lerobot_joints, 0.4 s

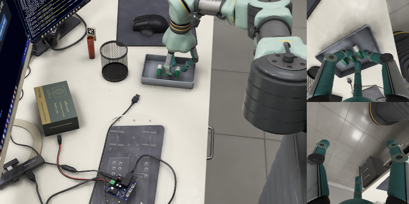R joints 90 40 -82 97 -131 122 105, 519 -217 1037, 0 0 -100, 0 100 0, 142, tips 0 -82 147, 71 41 147, -71 41 147. L joints 72 -9 99 61 -55 -84 60, 563 387 777, 0 0 -100, 2 -100 0, 27, tips 0 21 146, 19 -11 147, -19 -11 147. Torso joints 405. Camera -431 359 1708, 67 6 -74, 12 -99 2
{"right_j1.pos": 90.2, "right_j2.pos": 40.4, "right_j3.pos": -81.5, "right_j4.pos": 97.2, "right_j5.pos": -131.0, "right_j6.pos": 122.0, "right_j7.pos": 104.9, "right_grip.pos": 100, "right_thumb_x.pos": 0.0, "right_thumb_y.pos": -81.8, "right_thumb_z.pos": 146.7, "right_index_x.pos": 70.7, "right_index_y.pos": 40.7, "right_index_z.pos": 146.7, "right_middle_x.pos": -70.7, "right_middle_y.pos": 40.7, "right_middle_z.pos": 146.7, "left_j1.pos": 71.9, "left_j2.pos": -8.9, "left_j3.pos": 99.2, "left_j4.pos": 61.0, "left_j5.pos": -55.2, "left_j6.pos": -84.2, "left_j7.pos": 60.1, "left_grip.pos": 19, "left_thumb_x.pos": 0.0, "left_thumb_y.pos": 21.4, "left_thumb_z.pos": 146.3, "left_index_x.pos": 18.6, "left_index_y.pos": -10.9, "left_index_z.pos": 146.9, "left_middle_x.pos": -18.6, "left_middle_y.pos": -10.9, "left_middle_z.pos": 146.9, "t1.pos": 405.2}

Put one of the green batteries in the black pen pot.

{"right_j1.pos": 90.2, "right_j2.pos": 40.4, "right_j3.pos": -81.5, "right_j4.pos": 97.2, "right_j5.pos": -131.0, "right_j6.pos": 122.0, "right_j7.pos": 104.9, "right_grip.pos": 100, "right_thumb_x.pos": 0.0, "right_thumb_y.pos": -81.8, "right_thumb_z.pos": 146.7, "right_index_x.pos": 70.7, "right_index_y.pos": 40.7, "right_index_z.pos": 146.8, "right_middle_x.pos": -70.7, "right_middle_y.pos": 40.7, "right_middle_z.pos": 146.8, "left_j1.pos": 70.3, "left_j2.pos": -8.1, "left_j3.pos": 99.2, "left_j4.pos": 58.6, "left_j5.pos": -55.0, "left_j6.pos": -82.8, "left_j7.pos": 60.7, "left_grip.pos": 19, "left_thumb_x.pos": 0.0, "left_thumb_y.pos": 21.6, "left_thumb_z.pos": 146.4, "left_index_x.pos": 19.0, "left_index_y.pos": -10.8, "left_index_z.pos": 146.1, "left_middle_x.pos": -19.0, "left_middle_y.pos": -10.8, "left_middle_z.pos": 146.1, "t1.pos": 405.3}
